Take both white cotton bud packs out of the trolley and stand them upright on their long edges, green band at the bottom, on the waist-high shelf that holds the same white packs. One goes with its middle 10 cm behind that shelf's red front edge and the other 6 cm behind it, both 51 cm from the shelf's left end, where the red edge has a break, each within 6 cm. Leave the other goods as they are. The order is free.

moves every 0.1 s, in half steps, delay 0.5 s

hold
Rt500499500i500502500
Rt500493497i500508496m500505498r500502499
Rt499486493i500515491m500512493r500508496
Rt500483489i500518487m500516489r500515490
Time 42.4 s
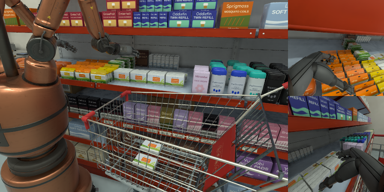C523 R478544507512553584599486495081t513490603i518589604m503589605r489590602e428456446 L367547574577557471477483404081t513510603i518411604m503411605r489410602e300459523

Rt499485489i500516489m500516488r500516489
Rt500491491i500511490m500511491
Ri500505495r500508493
Rt501498498
hold
R503504492496502501500
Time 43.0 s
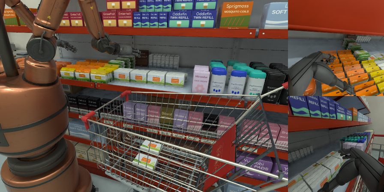C523 R478544507512553584599486495081t512473594i518605595m503605596r489603594e428456446 L367547574577557471477483404081t513510603i518411604m503411605r489410602e300459523

R508510479491504503500
R514516466485506506500
R520524455479508507500
R526530444474510508500
R529534434470510511500
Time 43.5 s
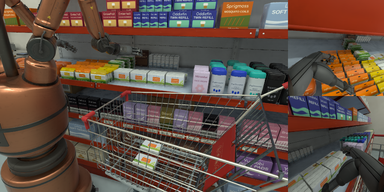C523 R478545506512554583599487494081t513469589i518610590m503610591r489611587e428456446 L367547574577557471477483404081t513510603i518411604m503411605r489410602e300459523

R532536430467512513500
R532536430468512511500
R532538430468512511500
R532538432468512511500
R532538432468512511500
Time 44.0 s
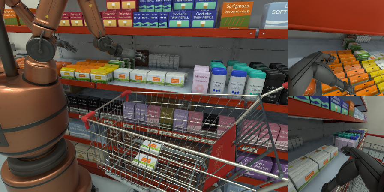C523 R484553492513571569599492489081t513469589i518610590m503610591r489611587e426455444 L367548574577557471477483404081t513510603i518411604m503411605r489410602e300459523

R532538432468512511500
R532538430468514511500
R532540430468512511500
R532542432466512510500
R532546432466512510500
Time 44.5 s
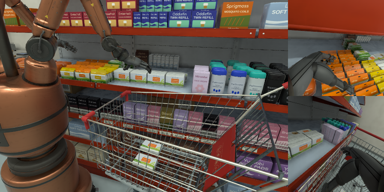C523 R493564473511589543598498480081t513469589i518610590m503610591r489611587e429457444 L367548574577557471477483404081t513510603i518411604m503411605r489410602e300459523

R531556434468512511500
R529568436470512509500
R526578442472510507500
R521584449476508508500
R513592460481506507500
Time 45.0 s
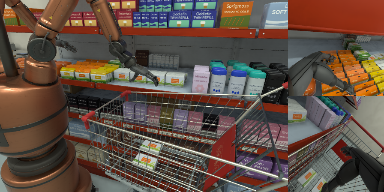C523 R501576453504599514595501469081t513469589i518610590m503610591r489611587e438463451 L367547574577557471477483404081t513510603i518411604m503411605r489410602e300459523

R509596469485504504500
R504598478492504501500
R499598484496502501500
R496592489
R497578495
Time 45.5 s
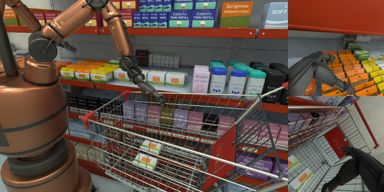C523 R507597437495599490592500460081t513469589i518610590m503610591r489611587e454483465 L367548574577557471477483404081t513510603i518411604m503411605r489410602e300459523

R496560497
R496544499
R498526500
R500510500
hold
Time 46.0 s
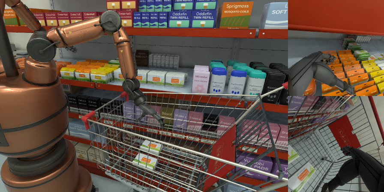C523 R507622433494599486591500459081t513469589i518610590m503610591r489611587e464506466 L367548574577557471477483404081t513510603i518411604m503411605r489410602e300459523

hold
hold
R500502500
R498516498
R494534497498502500500
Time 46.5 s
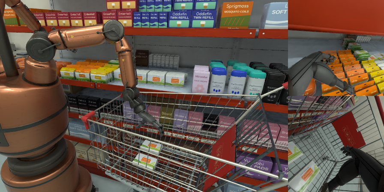C523 R507629433494599486591500459081t513469589i518610590m503610591r489611587e465512466 L367548574577557471477483404081t513510603i518411604m503411605r489410602e300459523

R492552497
R492564497
R491576494500502498500
R491584494
R490578496
R490564496
R492548497500502500500
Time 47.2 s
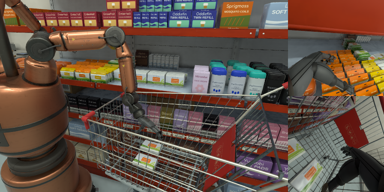C523 R505640432494599485591499458081t513469589i518610590m503610591r489611587e466522466 L367548574577557471477482404081t513510603i518411604m503411605r489410602e300459523

R496534497
R498516500
R498504500
hold
hold
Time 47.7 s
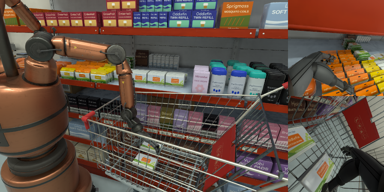C523 R503659431494599485590499457081t513469589i518610590m503610591r489611587e465541465 L367548574577557471477483404081t513510603i518411604m503411605r489410602e300459523

R500514500502498498500
R500530502507498497500
R500542500507498497500
R500542500504498499500
R498538502
R500528500
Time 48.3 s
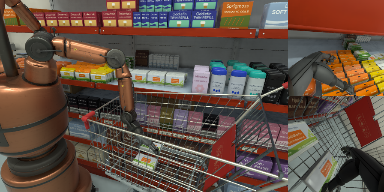C523 R503662431494599486590499457081t513469589i518610590m503610591r489611587e465544464 L367548574577557471477483404081t513510603i518411604m503411605r489410602e300459523

R500514500
hold
hold
Rt500503503i500493505m500494505r500494505
R500500500t500510508i500487509m500488509r500488510
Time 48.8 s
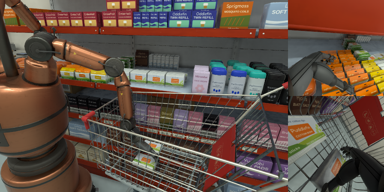C523 R503672432495599489591499458081t513469589i518610590m503610591r489611587e462554461 L367548574577557471477483404081t513510603i518411604m503411605r489410602e300459523

Rt500511508i500488509m500489509r500489509
Rt500510506i500489508m500489508r500489508
Rt500506504i500489507m500488507r500488507
Rt500504502i500487506m500487505r500487505
Rt500505503i500486505m500487503r500487503
Rt500507504i500488503m500488502r500488501
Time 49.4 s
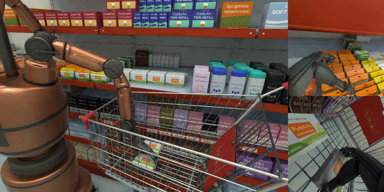C523 R503673432496599489591499458081t513475595i518601597m503601598r489602595e462555461 L367548574577557471477483404081t513510603i518411604m503411605r489410602e300459523

Rt500509505m500493501r500493501
R498498500t500509504i500494501m500495501r500495501
Rt500511503i500498500m500500499r500495500
R500496500t500508503i500496501m500499500r500494500
R500494500t500511503i500494501m500498500
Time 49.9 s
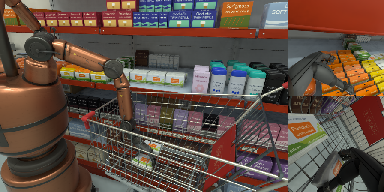C523 R503673432496599489591499458081t513483600i517585605m503585605r489585602e462555461 L367548574577557471477483404081t513510603i518411604m503411605r489410602e300459523

R502494500t499514503i500489501m500493500r500494500
hold
Rt499511502r500495500
Rt500509502i500495500m500497500r500495500
Rt500508501i500495500m500497500
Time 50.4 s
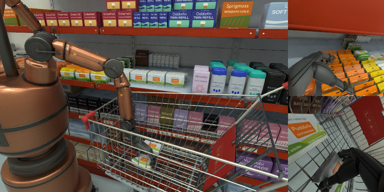C523 R502672432495599489591499458077t513492604i517581606m503582605r489579602e462554461 L367548574577557471477483404081t513510603i518411604m503411605r489410602e300459523

hold
hold
Rt500504500
Rt500502500i500499500r500497500
Rt500499500
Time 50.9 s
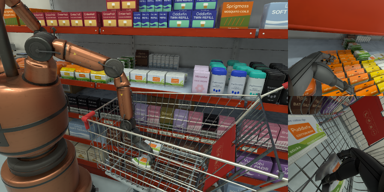C523 R503672432496599489591499458060t513501606i517572606m503575605r490573602e463554461 L367548574577557471477483404081t513510603i518411604m503411605r489410602e300459523

Rt499498499i501501499
Rt499498499m500501500
Ri500501500
Rm500499500r500497500
Rt500501500m500499500
hold
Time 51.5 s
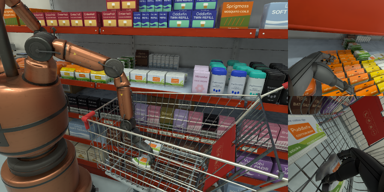C523 R503672432496599489591499458061t513500606i517572606m503574605r490572602e463554461 L367548574577557471477483404081t513510603i518411604m503411605r489410602e300459523

Rt500501500
Rt500501500
R500484498
R503466496
R506444499502500498500
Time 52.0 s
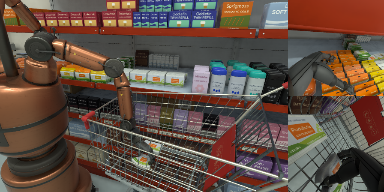C523 R503672432496599489591499458064t513497605i517573606m503574605r490570602e463554461 L367548574577557471477483404081t513510603i518411604m503411605r489410602e300459523

R508424501
R511408504507500497500
R514398511513500496500e518394468
R516394511515500494500e509388457
R518394515517498495500e500394462
R517394517517498495500e492398464
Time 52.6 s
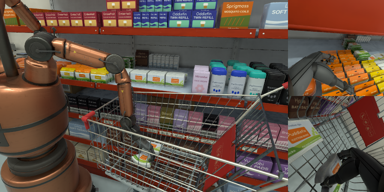C523 R504663431496599490591499458065t513496604i517573606m503574605r490570602e466542460 L367548574577557471477483404081t513510603i518411604m503411605r489410602e300459523

R515396519517498495500
R517394519519498493500
R517394517519498493500
R519394519521500493500
R520396524524498492500
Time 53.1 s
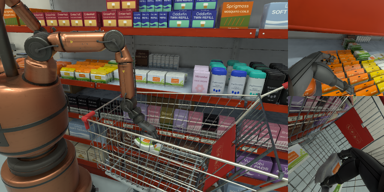C523 R508635435501600502591500459065t513496604i517573606m503574605r490570602e467513451 L367547574577557471477483404081t513510603i518411604m503411605r489410602e300459523

R522400528528498491500
R525406533530498489500
R527418535533498487500
R526434537535498486500
R526448537537496486500
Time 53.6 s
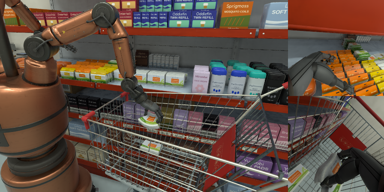C523 R513606442508598521592501460065t513496604i517573606m503574605r490570602e459488441 L367548574577557471477483404081t513510603i518411604m503411605r489410602e300459523

R526458537537496486500
R526468537537498486500
R524472539537498486500
R524474541535498486500
R526476541535498486500
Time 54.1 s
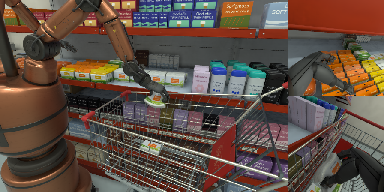C523 R521584452519586548593501462065t513496604i517573606m503574605r490570602e451480428 L367548574577557471477483404081t513510603i518411604m503411605r489410602e300459523

R530482552537496486500
R534488563537496486500
R538498577533498487500
R540506588528498489500
R536512587524498492500
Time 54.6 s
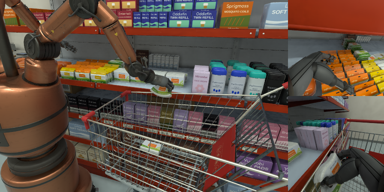C523 R528575464527562574594501465065t513496604i517573606m503574605r490570602e452487419 L367548574577557471477483404081t513510603i518411604m503411605r489410602e300459523

R530514576517500493500
R523512559513500494500
R517508543509500495500
R510504524504500499500
R503502509
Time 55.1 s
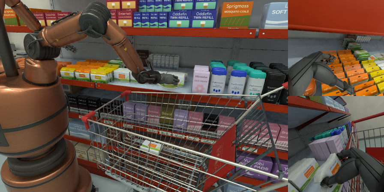C523 R538573484530534589595500468065t513496604i517573606m503574605r490570602e460505421 L367548574577557471477483404081t513510603i518411604m503411605r489410602e300459523

hold
hold
R500498500
hold
R500496500
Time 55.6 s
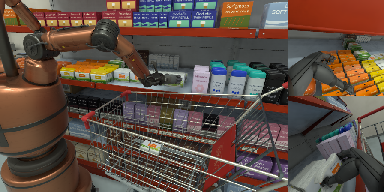C523 R543575496531524592595500468065t513496604i517573606m503574605r490570602e464513426 L367548574577557471477483404081t513510603i518411604m503411605r489410602e300459523

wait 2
R504506511
R508512524
R512518537
R513522541498500500500
R512524539
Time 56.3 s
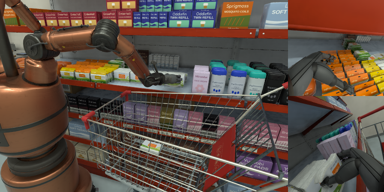C523 R543575496531524592595500468065t513496604i517573606m503574605r490570602e464513426 L367548574577557471477483404081t513510603i518411604m503411605r489410602e300459523

R509524530
R505524519
R502522511
R501512504
hold
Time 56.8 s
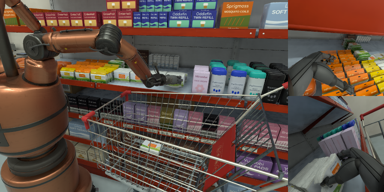C523 R546579504531525592595500468065t513496604i517573606m503574605r490570602e467520433 L367548574577557471477483404081t513510603i518411604m503411605r489410602e300459523

hold
Rt499501500
hold
hold
R498500500t499499500i501503499m500503500r500502500
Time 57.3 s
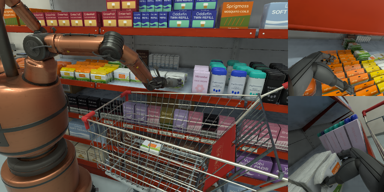C523 R548584508531525592595499468065t513496604i517573606m503574605r490570602e467524436 L367548574577557471477483404081t513510603i518411604m503411605r489410602e300459523

Rt500488497i501516496m500516497r500515499
R498500500t499478490i500527491m500528491r500532491
R496500501t499476486i500529488m500529489r500533488
R494500501t499483487i500523487m500519491r500524489
R493498503t500492492m500512492r500513493
Rr500507496
Rm500504497
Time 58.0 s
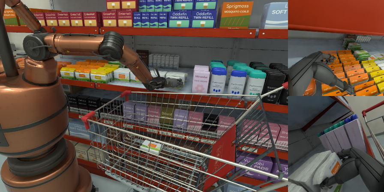C523 R547585508531525592595500468081t513485602i518587603m503588603r490584601e467524436 L367548574577557471477483404081t513510603i518411604m503411605r489410602e300459523

hold
hold
hold
hold
R492496485498500502500
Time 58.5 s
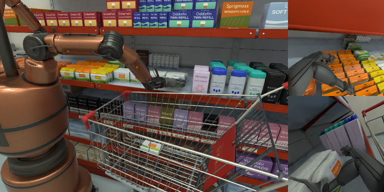C523 R546584508531525592595500468081t513469589i518610590m503610591r490611589e467524436 L367548574577557471477483404081t513510603i518411604m503411605r489410602e300459523

R485490467
R480478450496500501500
R476470439489500502500
R472468426481500507500
R469474418472500509500
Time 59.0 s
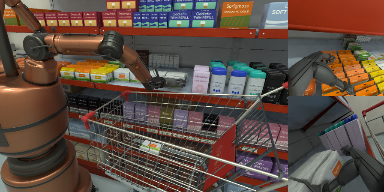C523 R546584507531526592595500468081t513469589i518610590m503611591r490611588e467523435 L368548575577557471477482404081t513510603i518411604m503411605r489410602e300459523

R471482418466500510500
R475492423464500510500
R476496427463500512500
R476498429463500512500
R477504433464500510500
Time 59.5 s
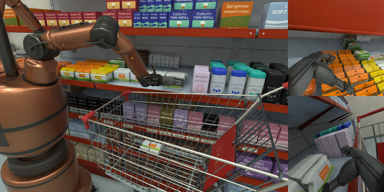C523 R539578490530540587595500468081t513469589i518610590m503611591r490611588e462505425 L367548574577557471477483404081t513510603i518411604m503411605r489410602e300459523

R478516439464500510500
R481530446463500512500
R482542452463502512500
R483556457463502512500
R484566463463500512500
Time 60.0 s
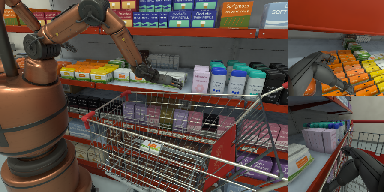C523 R531579469524569568595498468081t513469589i518610590m503611591r490611588e455487426 L367547574577557471477483404081t513510603i518411604m503411605r489410602e300459523

R487578469464500510500
R488586474462500510500
R488594476462500510500
R490598478466502510500
R491602482470502509500
